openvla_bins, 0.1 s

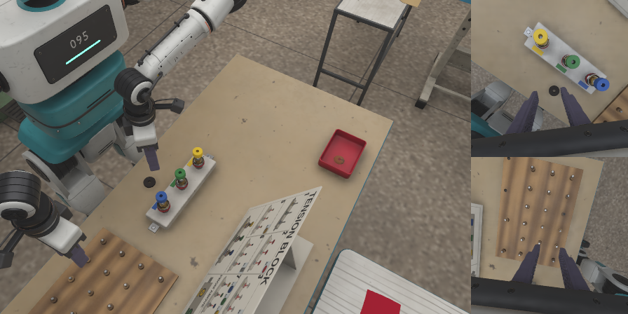R -343 205 786, -3 57 82, -88 -40 24, 42. L -216 0 981, -3 56 83, 24 81 -53, 49. Base. Camera 915, 3 -56 -83

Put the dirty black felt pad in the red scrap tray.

128 128 128 128 128 128 83 123 135 134 128 128 128 91 128 128 128
